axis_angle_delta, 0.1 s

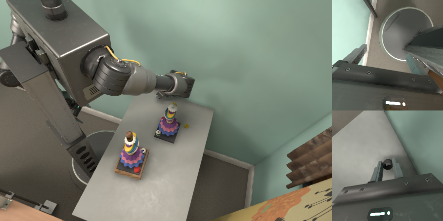R 483 -102 785, -6 36 -93, 99 16 0, 26. L 45 164 669, 30 -22 -93, -86 -48 -16, 110. Base. Camera -161 -681 1967, 42 33 -84, 72 -69 9

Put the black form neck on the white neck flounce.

right position: -0.3 -0.9 6.0; rotation: 0.25 0.37 0.89 1.1; gripper: 2.2
left position: 0.0 0.0 0.0
base: 0.0 0.0 0.0
